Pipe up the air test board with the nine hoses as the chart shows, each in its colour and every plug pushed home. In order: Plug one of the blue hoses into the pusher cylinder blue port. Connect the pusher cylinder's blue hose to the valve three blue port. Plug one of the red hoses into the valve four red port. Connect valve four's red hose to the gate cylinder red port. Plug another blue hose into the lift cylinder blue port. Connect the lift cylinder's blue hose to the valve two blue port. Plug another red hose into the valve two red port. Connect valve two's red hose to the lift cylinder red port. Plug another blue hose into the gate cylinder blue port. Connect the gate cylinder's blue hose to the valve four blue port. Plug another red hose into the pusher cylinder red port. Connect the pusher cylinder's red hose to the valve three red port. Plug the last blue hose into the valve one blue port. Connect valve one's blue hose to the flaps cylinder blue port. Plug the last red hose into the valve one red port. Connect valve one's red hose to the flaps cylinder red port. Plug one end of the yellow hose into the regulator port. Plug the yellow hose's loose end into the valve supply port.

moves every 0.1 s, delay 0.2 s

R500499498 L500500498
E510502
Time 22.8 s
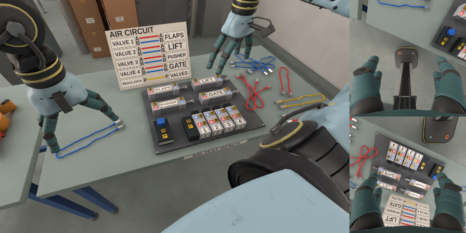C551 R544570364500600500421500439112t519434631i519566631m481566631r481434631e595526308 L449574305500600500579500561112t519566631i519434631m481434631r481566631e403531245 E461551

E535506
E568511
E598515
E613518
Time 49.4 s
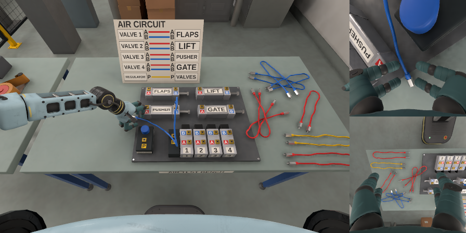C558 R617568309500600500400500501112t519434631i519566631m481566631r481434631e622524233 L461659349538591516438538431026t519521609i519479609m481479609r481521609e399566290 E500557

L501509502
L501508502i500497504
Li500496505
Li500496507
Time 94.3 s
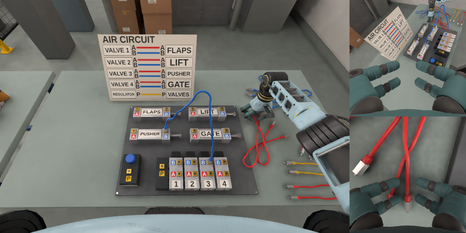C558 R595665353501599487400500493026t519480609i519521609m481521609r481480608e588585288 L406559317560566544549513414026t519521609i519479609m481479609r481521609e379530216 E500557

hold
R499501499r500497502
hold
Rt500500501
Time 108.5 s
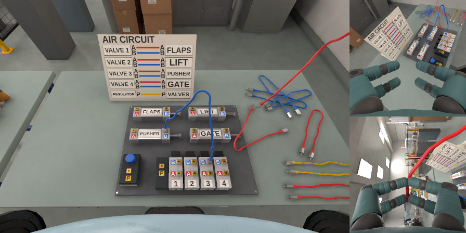C558 R586532321424500565500600499000t519494609i519507609m481509608r481491608e620534209 L406559317560566544549513414026t519521609i519479609m481479609r481521609e378530217 E500557

hold
hold
hold
hold
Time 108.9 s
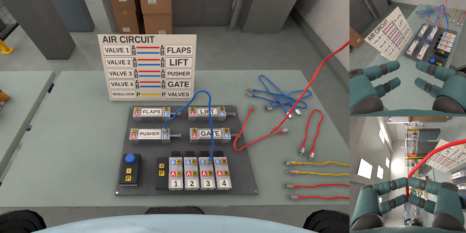C558 R586532321424500565500600499000t519494609i519507609m481509608r481491608e620534209 L406559317560566544549513414026t519521609i519479609m481479609r481521609e378530217 E500557

hold
hold
hold
hold
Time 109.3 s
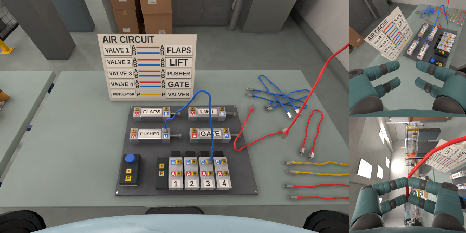C558 R586532321424500565500600499000t519494609i519507609m481509608r481491608e620534209 L406559317560566544549513414026t519521609i519479609m481479609r481521609e378530217 E500557

hold
hold
hold
hold
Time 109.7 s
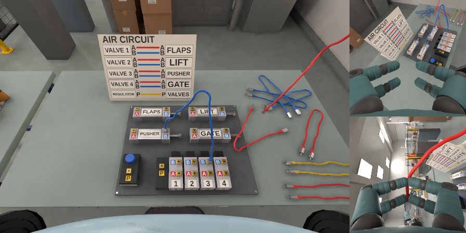C558 R586532321424500565500600499000t519494609i519507609m481509608r481491608e620534209 L406559317560566544549513414026t519521609i519479609m481479609r481521609e378530217 E500557

hold
hold
hold
hold
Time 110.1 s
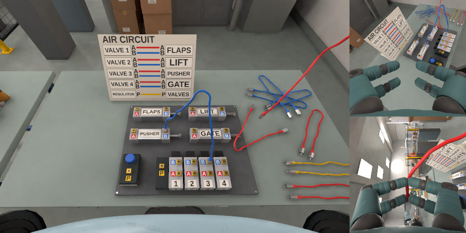C558 R586532321424500565500600499000t519494609i519507609m481509608r481491608e620534209 L406559317560566544549513414026t519521609i519479609m481479609r481521609e378530217 E500557

hold
hold
hold
hold
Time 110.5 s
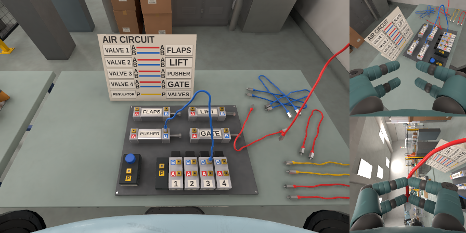C558 R586532321424500565500600499000t519494609i519507609m481509608r481491608e620534209 L406559317560566544549513414026t519521609i519479609m481479609r481521609e378530217 E500557

hold
hold
hold
hold
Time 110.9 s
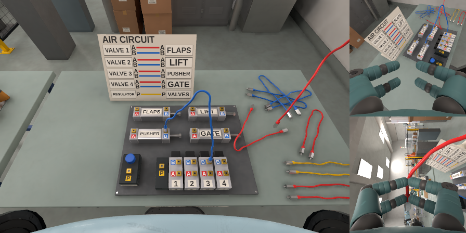C558 R586532321424500565500600499000t519494609i519507609m481509608r481491608e620534209 L406559317560566544549513414026t519521609i519479609m481479609r481521609e378530217 E500557

hold
hold
hold
hold
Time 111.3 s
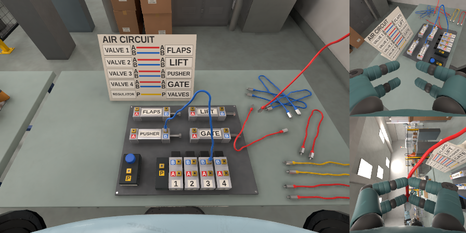C558 R586532321424500565500600499000t519494609i519507609m481509608r481491608e620534209 L406559317560566544549513414026t519521609i519479609m481479609r481521609e378530217 E500557

hold
hold
hold
hold
